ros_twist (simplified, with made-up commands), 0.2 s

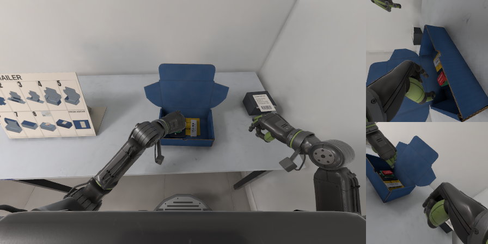R 375 -264 962, 38 19 -91, 81 41 42, 0, tips 21 44 81, 17 48 124, 6 43 74, -10 40 66, -22 39 60. L 456 40 897, 69 18 -71, -25 97 0, 27, tips 15 -18 124, 15 -76 126, 6 -44 74, -10 -40 66, -21 -39 60. Base. Head 0 55. Camera 93 -1 1419, 57 0 -82, 0 -100 0

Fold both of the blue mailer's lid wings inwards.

right_twist: {linear: {x: 0.017, y: 0.002, z: 0.004}, angular: {x: 0.14, y: 0.13, z: 0.00}}
right_gripper: {position: 0.000}
right_thumb: {thumb_x: 0.000, thumb_y: 0.000, thumb_z: 0.000}
right_index: {index_x: 0.000, index_y: 0.000, index_z: 0.000}
right_middle: {middle_x: 0.000, middle_y: 0.000, middle_z: 0.000}
right_ring: {ring_x: 0.000, ring_y: 0.000, ring_z: 0.000}
right_little: {little_x: 0.000, little_y: 0.000, little_z: 0.000}
left_twist: {linear: {x: -0.022, y: 0.037, z: 0.028}, angular: {x: -0.08, y: 0.26, z: 0.17}}
left_gripper: {position: 0.027}
left_thumb: {thumb_x: 0.000, thumb_y: 0.000, thumb_z: 0.000}
left_index: {index_x: 0.000, index_y: 0.000, index_z: 0.000}
left_middle: {middle_x: 0.000, middle_y: 0.000, middle_z: 0.000}
left_ring: {ring_x: 0.000, ring_y: 0.000, ring_z: 0.000}
left_little: {little_x: 0.000, little_y: 0.000, little_z: 0.000}
cmd_vel: {linear: {x: 0.000, y: 0.000}, angular: {z: 0.00}}
head: {pan: 0.00, tilt: 0.00}
